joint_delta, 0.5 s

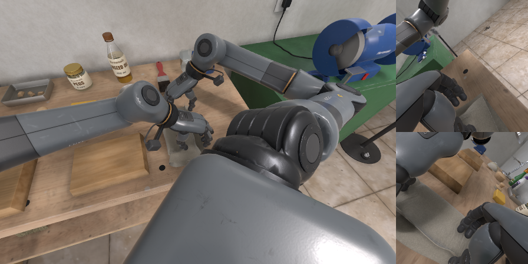R joints -43 61 40 115 -78 73 124, 336 -400 29, -1 -1 -100, 70 72 -2, 44, tips 17 16 123, 26 77 124, 6 77 124, -15 77 121. L joints 110 2 -101 81 -26 38 109, 224 -298 29, -3 -2 -100, 70 71 -4, 45, tips 17 -16 123, 26 -77 125, 6 -77 124, -15 -77 121. Torso joints 599. Camera 86 -64 464, 28 -52 -81, -88 -48 0

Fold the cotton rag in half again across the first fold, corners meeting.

R460475548488507539458501t501500500i500500500m500500500r500499500 L492458516475511481502501t500500500i500500500m500500500r500500500
